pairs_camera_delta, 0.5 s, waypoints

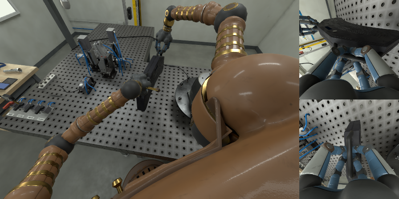R 87 -409 961, -20 55 81, 27 83 -50, 3, tips 0 -17 175, 16 2 176, 3 6 178, -4 -4 175. L -45 -114 741, 12 -26 96, 53 83 16, 2, tips 0 12 177, 10 3 179, 0 -10 179, -7 1 177. Camera 845, 0 -58 -81

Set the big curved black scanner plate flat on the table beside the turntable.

R: position x=-6 y=+42 z=-47 rotation rx=-4.2 ry=+4.0 rz=+3.6 grip=-3 thumb thumb_x=+0 thumb_y=+20 thumb_z=-15 index index_x=-36 index_y=-2 index_z=-28 middle middle_x=-4 middle_y=-39 middle_z=-35 ring ring_x=+35 ring_y=+4 ring_z=-30 | L: position x=-54 y=+23 z=-25 rotation rx=+0.2 ry=+5.5 rz=+7.2 grip=-2 thumb thumb_x=+0 thumb_y=-27 thumb_z=-20 index index_x=-42 index_y=-3 index_z=-36 middle middle_x=+0 middle_y=+42 middle_z=-37 ring ring_x=+39 ring_y=-1 ring_z=-34
